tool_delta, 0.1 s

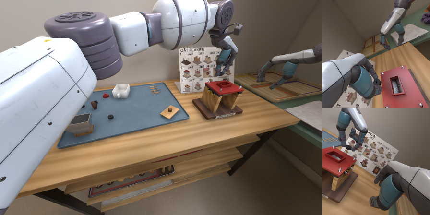R 530 236 501, -6 99 10, -22 -11 97, 45, tips 22 25 153, 29 90 155, 6 91 154. L 314 206 561, -1 100 -1, -87 -1 -50, 11, tips 22 -36 153, 24 -79 154, 8 -56 79. Camera 403, 0 62 78, 100 0 0

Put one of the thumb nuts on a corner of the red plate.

R500500500500500500499t500499500 L516474506501500508489t501493498i501507498m500500500
